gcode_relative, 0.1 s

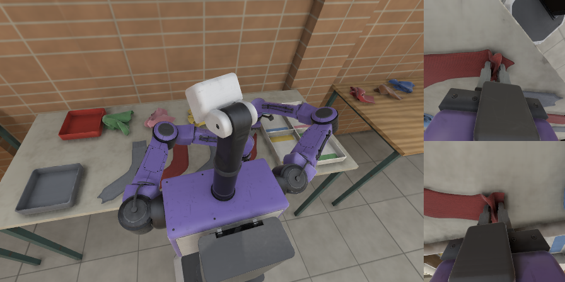R 518 -346 815, 0 1 -100, 99 -13 0, 19. L 295 -183 814, 0 0 -100, -45 89 -1, 19. Base. Camera -184 112 1667, 62 -19 -76, -26 -96 3

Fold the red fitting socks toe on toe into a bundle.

T1 G91 G1 X0.4 Y-0.2 Z0.0 A-0.2 B0.1 C0.0 S18.5
T2 G91 G1 X0.3 Y-0.3 Z0.0 A0.1 B0.1 C0.0 S18.2
